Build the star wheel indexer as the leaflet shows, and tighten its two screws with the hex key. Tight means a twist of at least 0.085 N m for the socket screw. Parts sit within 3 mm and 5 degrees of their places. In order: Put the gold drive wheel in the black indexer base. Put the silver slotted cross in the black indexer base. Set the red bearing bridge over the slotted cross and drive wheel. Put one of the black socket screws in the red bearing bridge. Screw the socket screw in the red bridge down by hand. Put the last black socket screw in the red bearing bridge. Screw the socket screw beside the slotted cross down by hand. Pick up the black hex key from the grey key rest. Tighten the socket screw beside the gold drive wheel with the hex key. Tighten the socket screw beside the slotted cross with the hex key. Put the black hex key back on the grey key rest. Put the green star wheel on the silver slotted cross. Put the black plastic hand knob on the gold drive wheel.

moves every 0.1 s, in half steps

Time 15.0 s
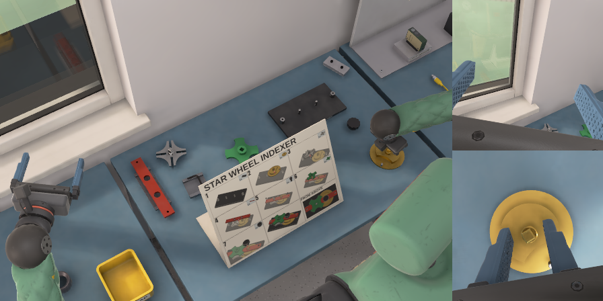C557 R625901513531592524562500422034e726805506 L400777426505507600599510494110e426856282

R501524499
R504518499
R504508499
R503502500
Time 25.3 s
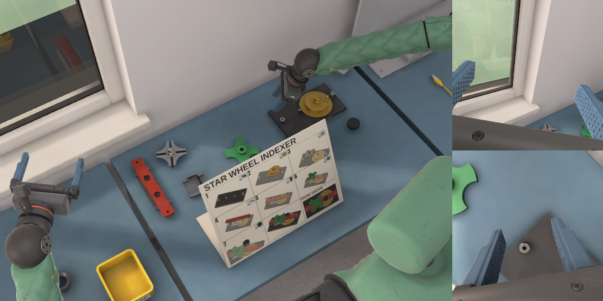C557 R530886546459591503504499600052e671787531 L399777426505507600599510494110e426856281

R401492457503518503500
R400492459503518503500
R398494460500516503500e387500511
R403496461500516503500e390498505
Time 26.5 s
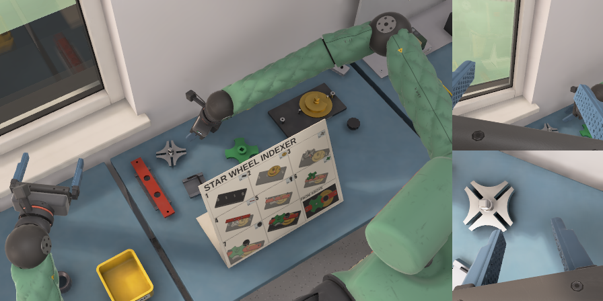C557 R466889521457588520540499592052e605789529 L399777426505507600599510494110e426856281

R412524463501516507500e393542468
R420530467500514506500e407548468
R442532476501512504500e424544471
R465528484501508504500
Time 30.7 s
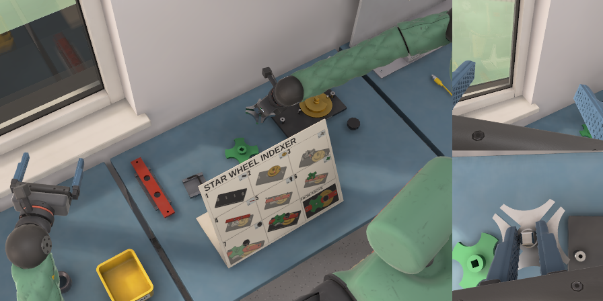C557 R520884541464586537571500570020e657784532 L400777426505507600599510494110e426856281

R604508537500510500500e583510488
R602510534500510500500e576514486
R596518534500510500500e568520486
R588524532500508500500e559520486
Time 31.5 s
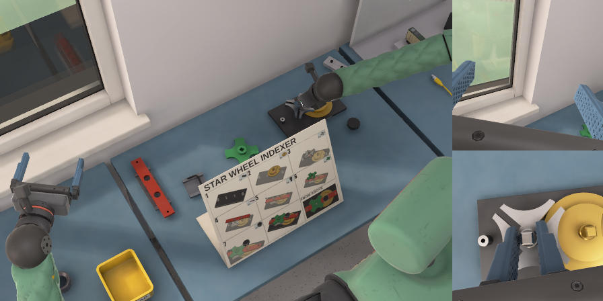C557 R554893553468586540579500562020e685790527 L400777426505507600599510494110e426856281

hold
hold
R506504500501500501500
R506512500
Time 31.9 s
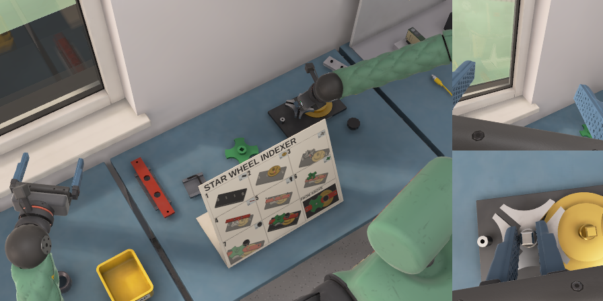C557 R554894553468586541579500561020e685790527 L399777426505507600599510494110e426856281

R504510499
R501504499
hold
R504498499e494514503
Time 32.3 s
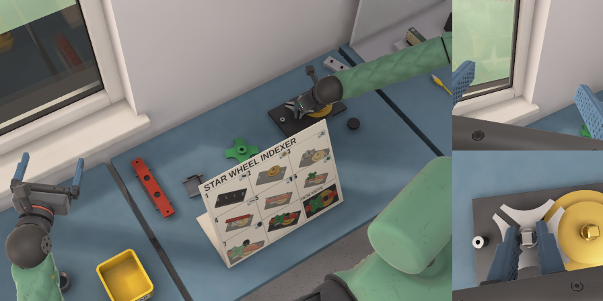C557 R554896554468586541579500561020e685792527 L400777426505507600599510494110e426856281

Re501522501
R504500501e494526503
R503502500e494518503
R503504497
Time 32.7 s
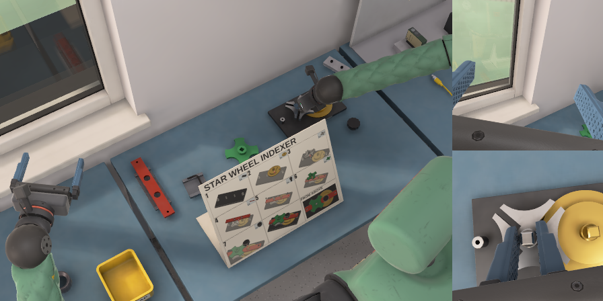C557 R554897554468586541579501561020e686796527 L400777426505507600599510494110e427856281

R504506499501500499500
R503504500
R503502500
R503502500
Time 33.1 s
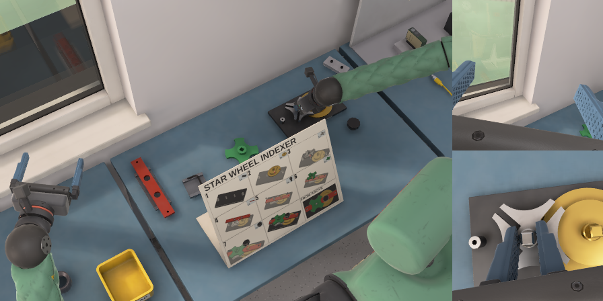C557 R554899554468586541579500561020e686797527 L399777426505507600599510494110e426856281

hold
hold
hold
hold
R503498497501498501500
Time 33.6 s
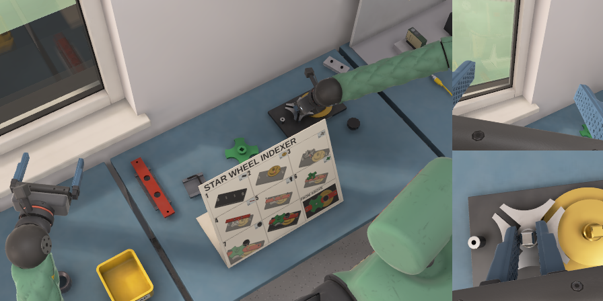C557 R554899554468586541579500562020e686797527 L399777426505507600599510494110e426856281

R503500497
R504504499
R504506499
R504508499
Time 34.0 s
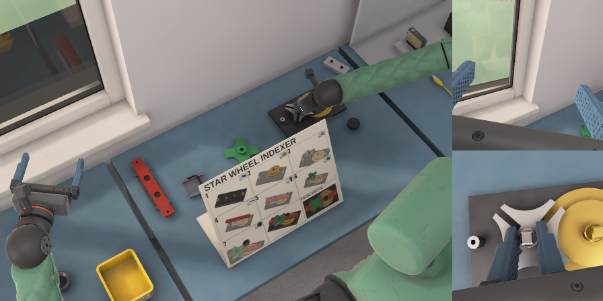C557 R554900554468585542578500562020e686798527 L399777426505507600599510494110e426856281

R504512499
R506514500
R506512500497500500500
hold
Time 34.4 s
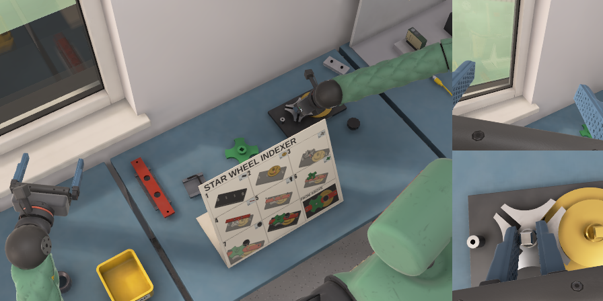C557 R553900553468585542578499563020e686798527 L399777426505507600599510494110e426856281

hold
R506492500
R506476500500500500500e493486501
R504462499
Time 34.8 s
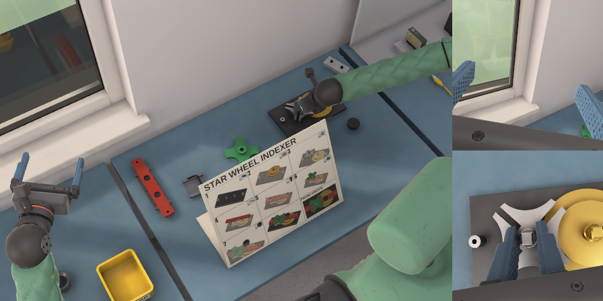C557 R554898554467585541578500563020e686797527 L399777426505507600599510494110e426856281

R503458497503500500500
R503470497
hold
R503496500501500501500
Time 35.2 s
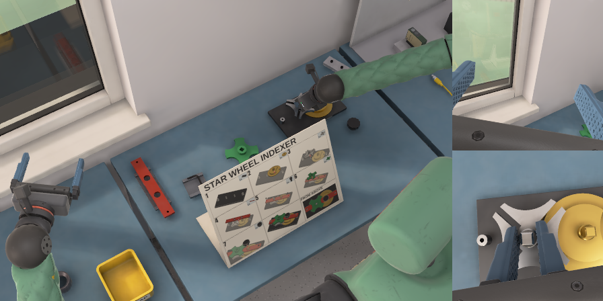C557 R554893553468585542578499563020e687795527 L400777426505507600599510494110e426856281

hold
R503496500
hold
R503498500496498499500
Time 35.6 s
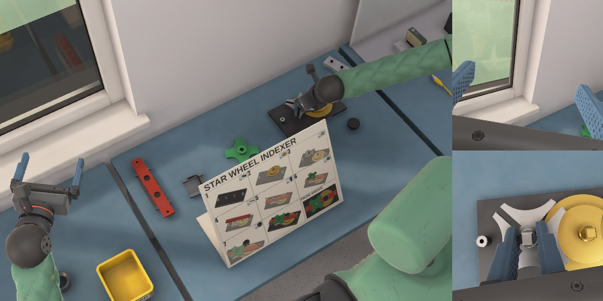C557 R554893553467585542578499563020e688795527 L399777426505507600599510494110e426856281

R501504501493498499500
R501506501496498499500
R503508500497498500500
R503506497
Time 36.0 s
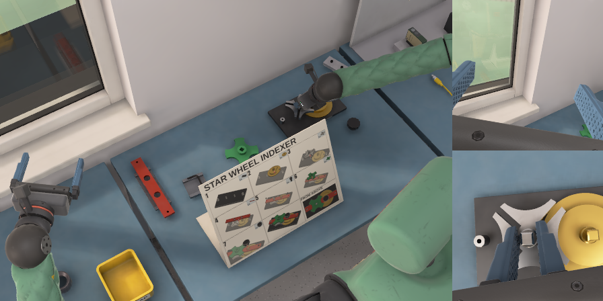C557 R553896554468587538577501564020e687795527 L399777426505507600599510494110e426856281

R503504497500500500500
hold
R504498499
R504498501
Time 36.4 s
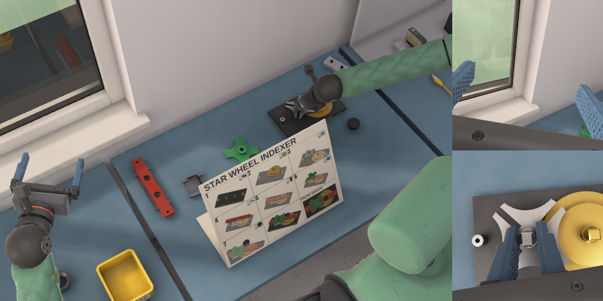C557 R554897554468587538577500564020e687796527 L399777426505507600599510494110e426856281

hold
R501502501e483498506
R503504500
R503506500
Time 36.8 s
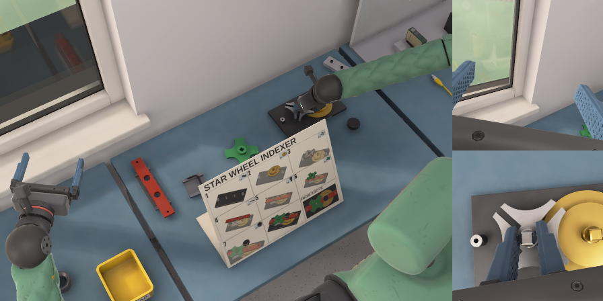C557 R554898554468587538577501564020e686796527 L400777426505507600599510494110e426856281

R503502500
R503502500
R503502500
hold
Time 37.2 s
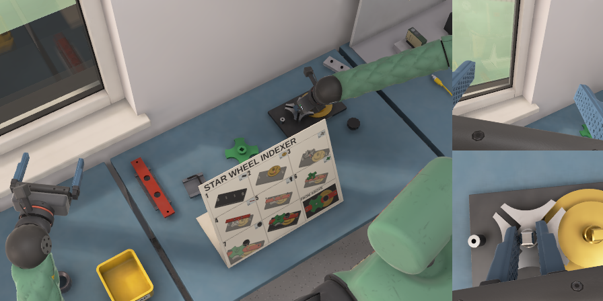C557 R554899554468587538577501564020e686796527 L400777426505507600599510494110e426856281

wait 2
R501496499
R501498499
R501500499
R501502499
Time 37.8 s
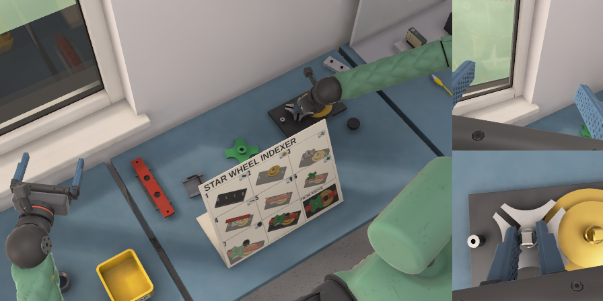C557 R553900554468587538577500564020e685797528 L400777426505507600599510494110e426856281

R503504500
R503506500
R503506500
R503502500
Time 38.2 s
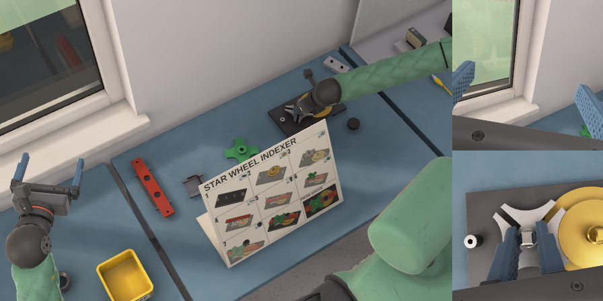C557 R553902554468587538577500564020e685798528 L400777426505507600599510494110e426856281

R503500500
hold
hold
hold
R503498500500500500515
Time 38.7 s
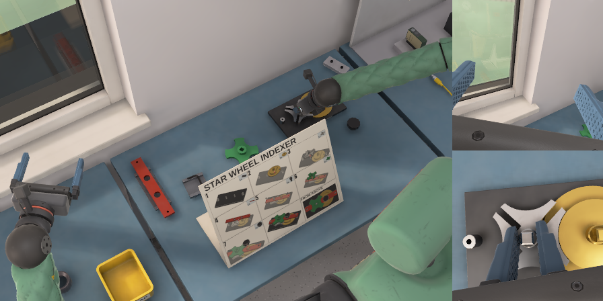C557 R553902554468587538577500564020e685798528 L399777426505507600599510494110e426856281

hold
hold
hold
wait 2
R499474496e492486503
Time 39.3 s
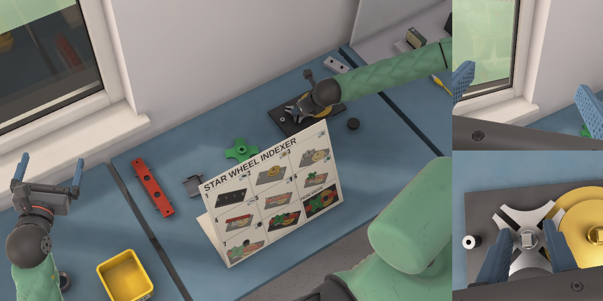C557 R553902554468587538577500564035e685798528 L399777426505507600599510494110e426856281

R489452491500500500533e484474504
R463444477500502500500e460476511
R438450460e436482518
R422462450500502500500e415486522
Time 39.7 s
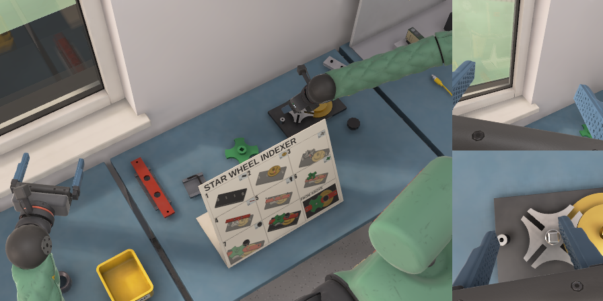C557 R548893550468587538577501563066e679793529 L400777426505507600599510494110e427856281

R415470449500504500500e404490522
R414478447e395496519
R414482444500504500500e392500517
R411482444e392500514
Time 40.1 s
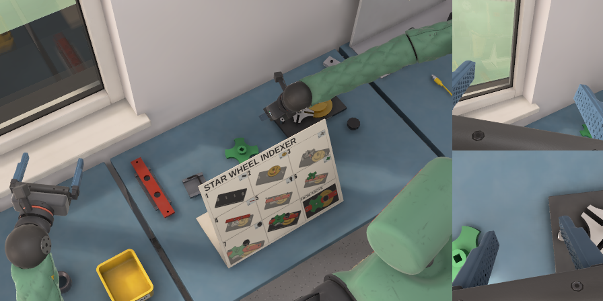C557 R526887538470587539579500561068e659791533 L399777426505507600599510494110e426856281

R410486443501502501500e385502509
R413490443501502501500e390504505
R411490444501504501500e388508501
R410492443e383508495
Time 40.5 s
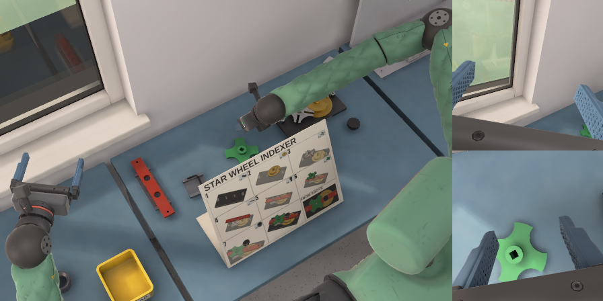C557 R509885527470586540580500560068e637791534 L399777426505507600599510494110e426856281

R413494446500502500500e387508491
R411496444500504500500e386514487
R411500444e386514481
R411502444501502501500e390516477
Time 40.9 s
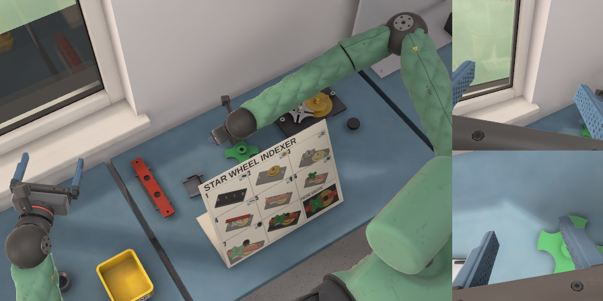C557 R486885514471587541582500558068e613792531 L399777426505507600599510494110e426856281

R413500446501502501500e391520473
R411502444500504500500e388522467
R411506444e390526463
R414510444500502503500e394528459
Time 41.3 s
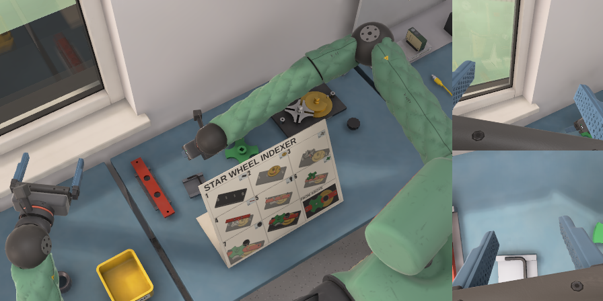C557 R469886503472586542583499556068e591795525 L399777426505507600599510494110e426856281

R414510444500502503500
R415516446501504501500
R415520449
R420528450501502501500e404540443
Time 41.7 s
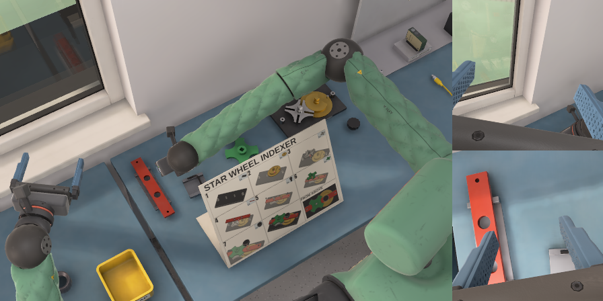C557 R447891490473586543584500554068e572801515 L399777426505507600599510494110e426856281

R428530456501502501500e417540444
R449530466e434538453
R470526479
R489512491500502503500
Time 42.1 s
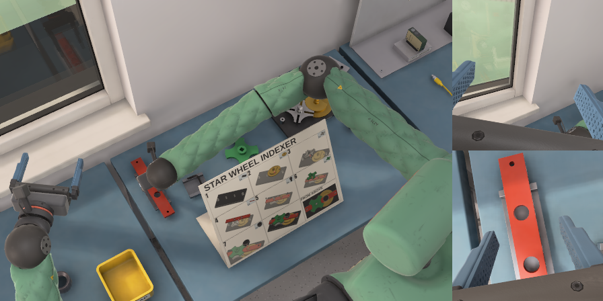C557 R435898483473586544585499553068e559806507 L399777426505507600599510494110e426855281

hold
R504498501500500500500
hold
hold
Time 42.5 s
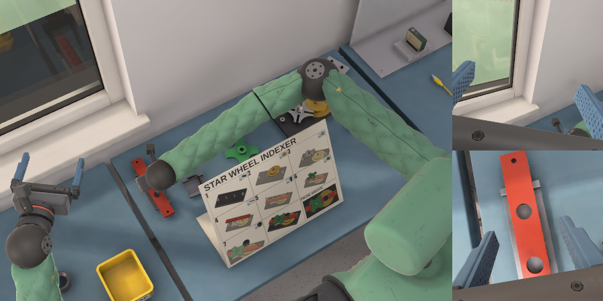C557 R434899482473586544585500552068e559807506 L400777426505507600599510494110e426855281

R500506497500500500483
R500518497
R501526499
R501528501501498501500
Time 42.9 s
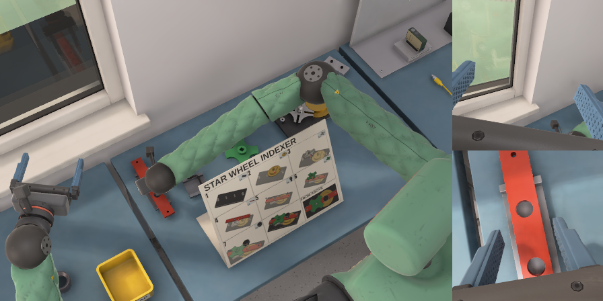C557 R434903482474586544585500552051e558810505 L399777426505507600599510494110e426855281

R501522499
R503516497
R501506499
hold
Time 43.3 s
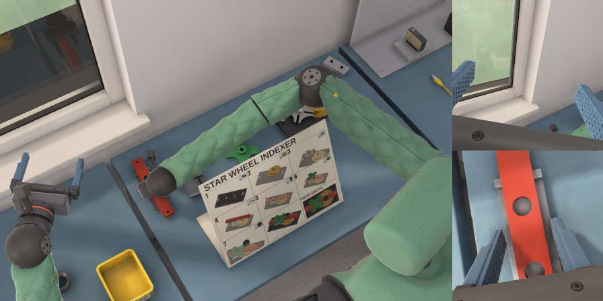C557 R434907482473586544585500553051e557813505 L400777426505507600599510494110e426855281

hold
R504496499500500500460
R504496499500500500460
R503496500500500500460
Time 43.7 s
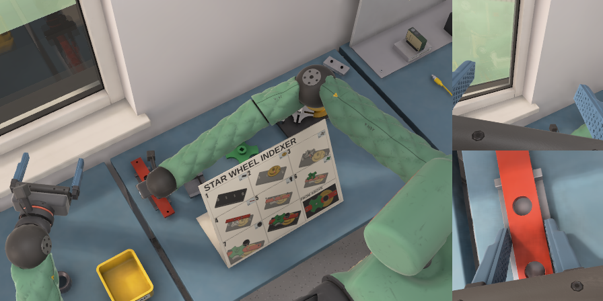C557 R434907482473586544585500553036e557813505 L400777426505507600599510494110e426855281

R503496500500500500462
hold
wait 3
R506480500499498501500
R511460503499494501500
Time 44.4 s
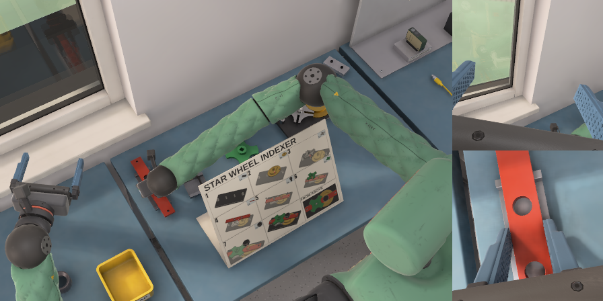C557 R434905482472586543584500554035e558812505 L399777426505507600599510494110e426855281

R531446517500486500500e528464523
R555444530500478500500
R573446540500472500500
R586456547500470500500
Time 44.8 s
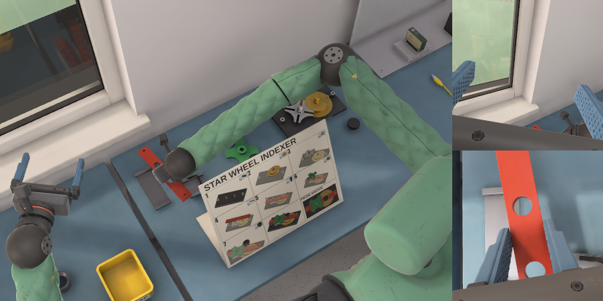C557 R446894489465586538573500568035e571802515 L400777426505507600599510494110e426855281

R590460551500470500500e600466553
R589468550500470500500e597468544
R589470550500468500500e602472540
R592474550500468500500
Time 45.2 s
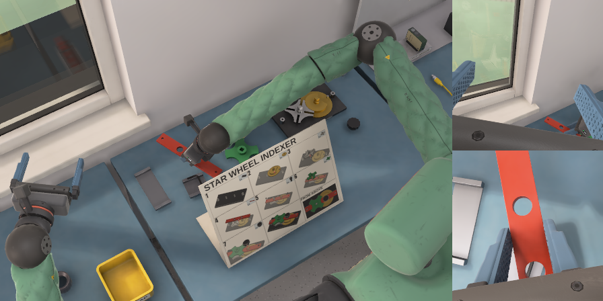C557 R463888499458585530558500581035e596794526 L399777426505507600599510494110e426856281

R593478551500470500500
R595480553500470500500e602482523
R592482553500470500500e602474517
R595484553499470499500
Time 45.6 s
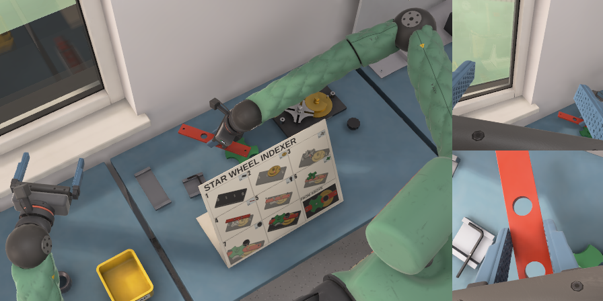C557 R485884512451585519535500593035e621788532 L400777426505507600599510494110e426856281

R595486553499468499500
R595488553500468500500e599482503
R596490554500468500500e595484499
R595492553501470499500e589494496
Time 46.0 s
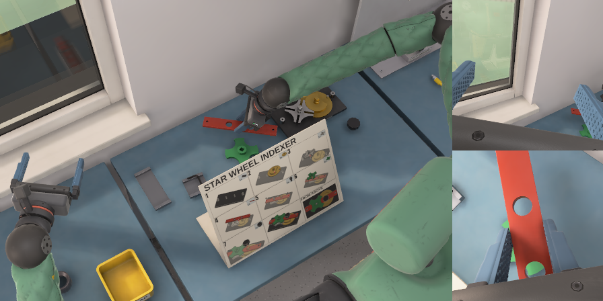C557 R505882523449586506512500599035e646784533 L400777426505507600599510494110e426856281

R595496553500470500500e589502493
R595498553500470500500
R593500554500470500500
R596502554500468500500
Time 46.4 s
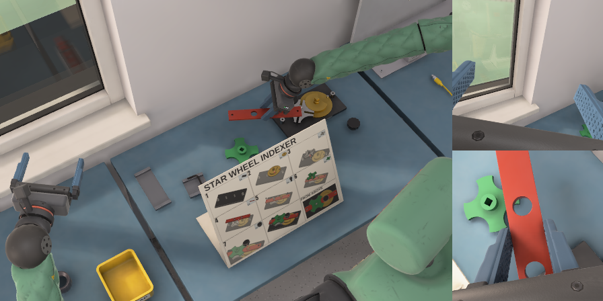C557 R525883535449586495490500599035e668786531 L400777426505507600599510494110e426856281

R595506553500468500500
R596508554500468500500e569542485
R595514550500468500500e558538485
R595518553501468499500e552540485
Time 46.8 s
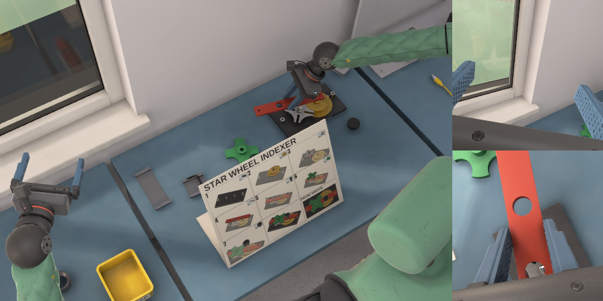C557 R545886547451586483466500594035e686795527 L400777426505507600599510494110e426856281

R587526548501470499500e538538487
R579530546500470500500e525538492
R561532533500476500500e513532496
R538526519500484500500e494520503
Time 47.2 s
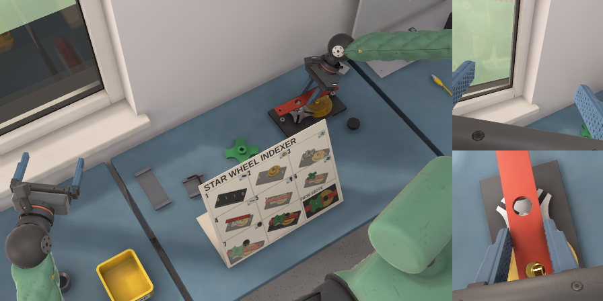C557 R558891555455586474450500587035e694802524 L400777426505507600599510494110e426856281

R520518509
hold
R503496500
hold
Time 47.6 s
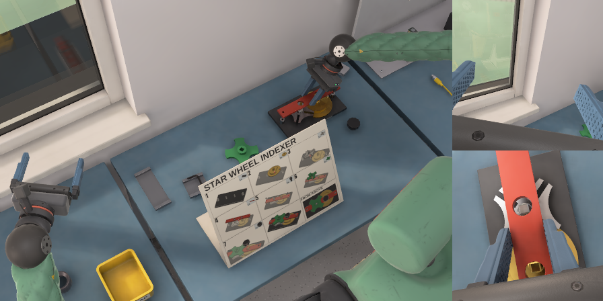C557 R561894556456586473447500585035e695803524 L399777426505507600599510494110e426857281

R503498500
R501506499501498501500
R503514497
R504516499
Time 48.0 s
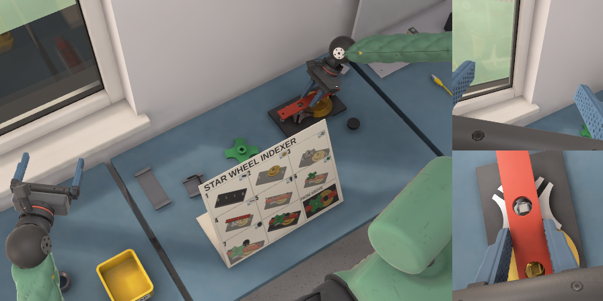C557 R561896556456586473446499584035e694804524 L400777426505507600599510494110e426856281

R504512499
R503508497
R501510499
R503514500
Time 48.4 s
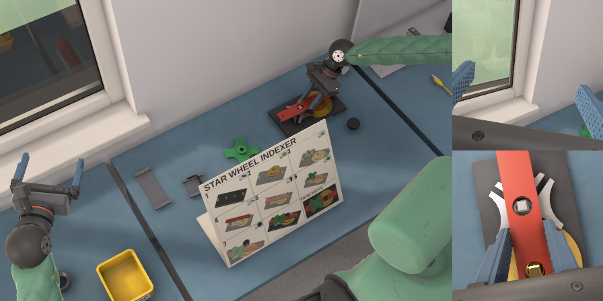C557 R561900556456586473446499584035e694805525 L400777426505507600599510494110e426857281

R503516500
R501512499
R501506499
hold
hold
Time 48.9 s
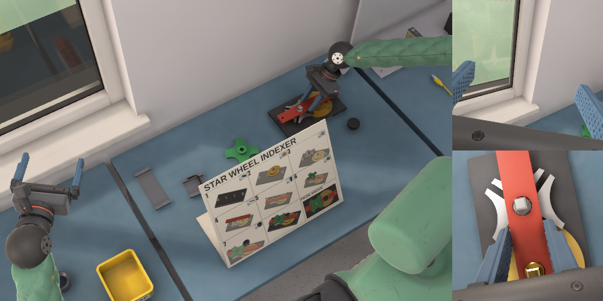C557 R560902556456586473446499584035e693807525 L400777426505507600599510494110e426856281

R503500500500500500516
hold
hold
hold
